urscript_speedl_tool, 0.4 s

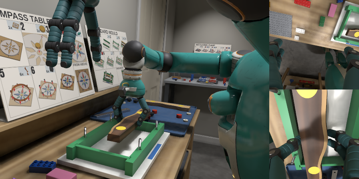R -1 248 717, 0 100 0, -93 0 37, 48, tips 0 -32 145, 12 33 146, -12 34 146. L -94 20 392, 0 100 0, 20 0 98, 126, tips 0 75 145, 12 -74 147, -12 -74 147. Base. Camera 1218, 1 19 98, 100 -5 0

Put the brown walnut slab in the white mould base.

speedl(in_tool([0.005, 0.000, 0.048, 0.00, 0.00, 0.00]), a=5) # right
rq_move(187) # right
set_thumb([0.000, 0.000, 0.000]) # right
set_index([0.000, 0.000, 0.000]) # right
set_middle([0.000, 0.000, 0.000]) # right
speedl(in_tool([0.000, 0.000, 0.000, 0.00, 0.00, 0.00]), a=5) # left
rq_move(0) # left
set_thumb([0.000, 0.000, 0.000]) # left
set_index([0.000, 0.000, 0.000]) # left
set_middle([0.000, 0.000, 0.000]) # left
set_base([0.000, 0.000, 0.000])
